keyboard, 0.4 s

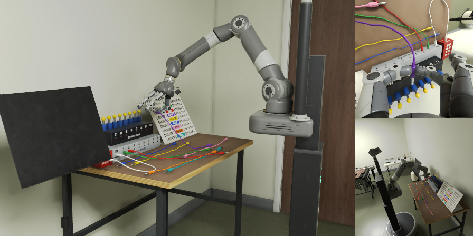R -108 313 2141, -36 91 -21, -64 -41 -65, 5, tips 0 -16 157, 30 94 176, 0 12 160, -30 96 176. Base. Camera 545, 0 16 99, 100 -1 0

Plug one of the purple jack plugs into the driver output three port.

> a26 f91 s48 k6 q8 j1 x5
